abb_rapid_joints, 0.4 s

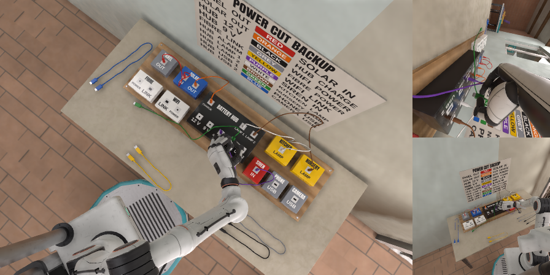R joints 9 32 110 -68 -76 -11, 706 138 143, 82 38 -43, -41 91 1, 1, tips 25 50 155, 26 81 157, 9 63 91, -15 61 81, -31 59 73. Torso joints 487. Base. Camera 529 49 1277, 7 13 -99, 86 -51 0
MoveAbsJ [8.7,32.4,109.8,-68.1,-75.9,-11.4], vmax, fine, tool0;
g_MoveTo 0.9;
Set_thumb [24.5,49.7,154.7];
Set_index [25.8,80.7,157.0];
Set_middle [9.1,63.2,90.7];
Set_ring [-14.5,60.8,80.6];
Set_little [-31.2,59.1,73.1];
Set_torso [487.2];
Set_base [0.0,0.0,0.0];

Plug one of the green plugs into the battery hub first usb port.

MoveAbsJ [9.2,35.0,109.8,-66.6,-76.8,-15.7], vmax, fine, tool0;
g_MoveTo 0.5;
Set_thumb [25.1,54.0,152.6];
Set_index [26.6,76.0,154.9];
Set_middle [9.1,63.7,90.3];
Set_ring [-14.7,60.9,80.5];
Set_little [-30.6,59.1,72.6];
